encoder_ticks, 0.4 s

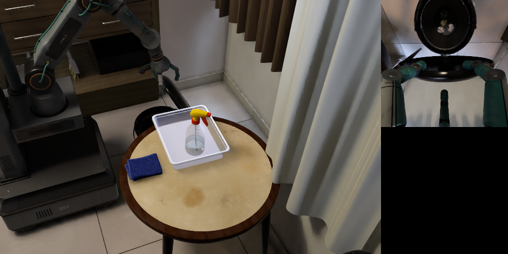R joints 4 34 108 -7 27 -70, 596 -34 543, 25 -2 -97, 50 86 12, 81, tips 0 -49 146, 42 24 146, -42 24 146. Torso joints 142. Camera 131 -1451 1666, 28 67 -69, 93 -37 2
2090,2437,3274,1970,2356,1256,81,0,-49,146,42,24,146,-42,24,146,142

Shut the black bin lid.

2093,2430,3361,2002,2254,1277,81,0,-49,146,43,24,146,-42,24,146,142
